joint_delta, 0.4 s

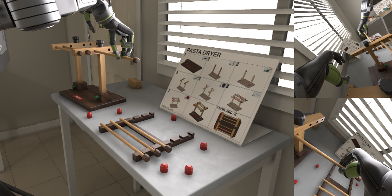R joints 103 54 -90 112 76 -70 42, 503 -184 258, 1 -4 -100, 94 33 -1, 6, tips 15 38 125, 22 58 125, 4 58 125, -10 40 66, -22 39 60. L joints 102 70 -86 102 124 -48 -30, 501 221 337, 24 -35 -91, -52 75 -42, 46, tips 15 -16 124, 23 -77 125, 6 -77 125, -10 -40 66, -21 -39 59. Torso joints 471. Base. Camera 257 -1054 401, 35 88 -33, 93 -37 0

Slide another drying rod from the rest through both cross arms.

R501492501506497495513494t500509497i500495498m500497498r500500500l501500500 L500500500500500500500501t500499500i500500500m500501500r500500500l501500499 B500500500
